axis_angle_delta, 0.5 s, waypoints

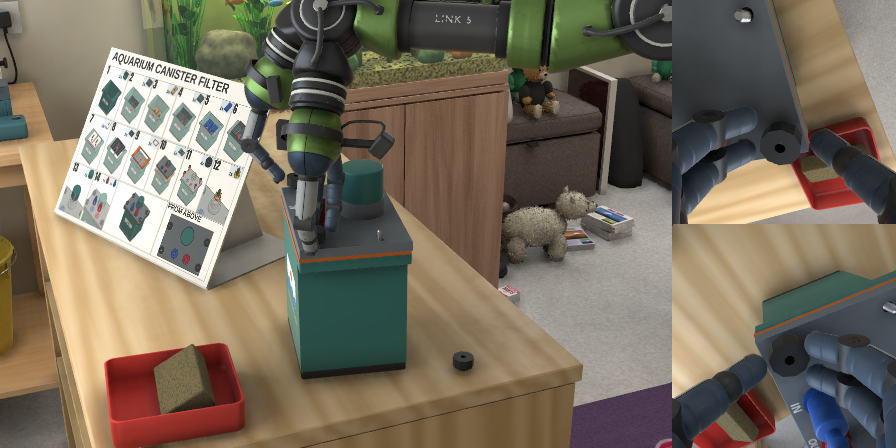R 731 -91 214, -10 8 -99, -98 17 11, 24, tips 0 -19 143, 12 21 145, -12 21 146. L 707 85 208, 1 -14 -99, 28 95 -13, 34, tips 0 26 145, 12 -25 146, -12 -25 146. Base. Camera 736 1124 672, -5 -91 -40, -100 6 -2

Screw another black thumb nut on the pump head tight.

right position: -0.1 -0.1 -0.3; rotation: 0.01 -0.02 1.00 12.7; gripper: 3.2; thumb: 0.0 -0.5 0.2; index: 0.0 0.3 0.1; middle: 0.0 0.3 0.1
left position: 0.2 0.1 0.3; rotation: 0.06 -0.05 1.00 12.6; gripper: 3.4; thumb: 0.0 0.0 0.0; index: 0.0 -0.1 0.0; middle: 0.0 0.0 0.0
base: 0.0 0.0 0.0
